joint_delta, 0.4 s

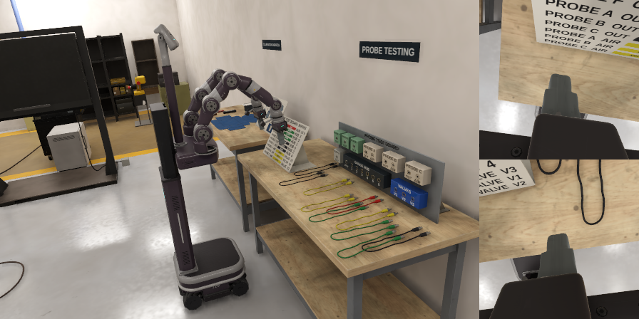R joints 10 22 12 97 2 42 -13, 486 -259 226, 11 1 -99, 2 -100 0, 0. L joints -3 31 7 94 0 41 4, 520 163 202, 12 -1 -99, 2 -100 1, 0. Torso joints 741. Base. Camera -238 -2029 867, 24 90 -35, 95 -29 -10

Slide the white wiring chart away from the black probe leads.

R468664472321501510529500 L582583484399509507414501 B500500500
